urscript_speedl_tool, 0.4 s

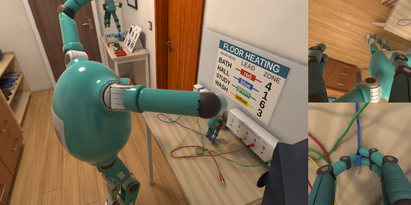R 295 755 784, 0 100 0, 70 0 72, 6, tips 0 -14 145, 12 7 146, -12 10 147. L -263 267 1262, 0 100 0, 63 0 -77, 126, tips 0 75 145, 12 -74 147, -12 -74 147. Base. Camera 786, -1 55 83, 100 3 0

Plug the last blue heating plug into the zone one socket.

speedl(in_tool([-0.006, -0.009, -0.051, 0.00, 0.00, -0.49]), a=5) # right
rq_move(255) # right
set_thumb([0.000, 0.011, -0.006]) # right
set_index([0.000, -0.008, -0.006]) # right
set_middle([0.000, -0.008, -0.005]) # right
speedl(in_tool([0.000, 0.000, 0.000, 0.00, 0.00, 0.00]), a=5) # left
rq_move(0) # left
set_thumb([0.000, 0.000, 0.000]) # left
set_index([0.000, 0.000, 0.000]) # left
set_middle([0.000, 0.000, 0.000]) # left
set_base([0.000, 0.000, 0.000])
